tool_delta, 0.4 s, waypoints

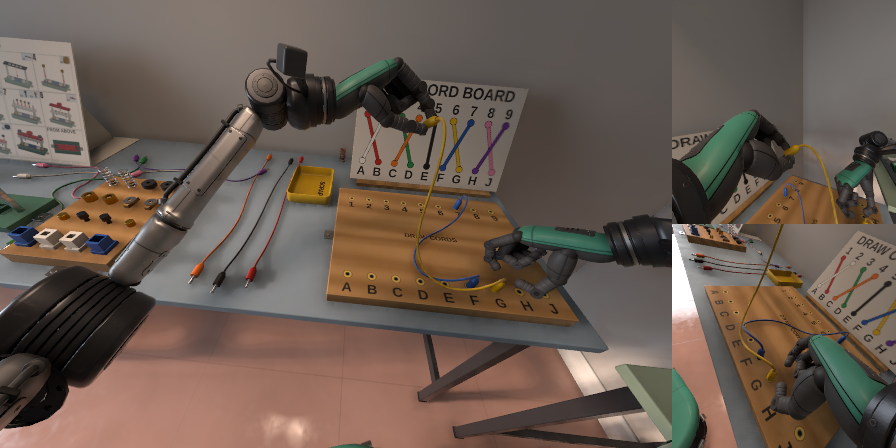R 308 320 216, -27 95 -14, -57 -4 82, 14, tips 17 26 106, 17 67 108, 6 42 70, -10 41 61, -22 40 56. L 135 109 343, 86 47 -20, -49 66 -57, 1, tips 15 -35 124, 16 -58 125, 7 -45 63, -10 -43 56, -22 -42 51. Base. Camera 1161, 4 69 72, 100 -6 0

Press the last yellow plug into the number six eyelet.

R516523438493489486499t500501500i500500500m500501504r500500504l500500503 L500500500500500500499t501489496i501509497m500500500r500500500l501501501 B500500500
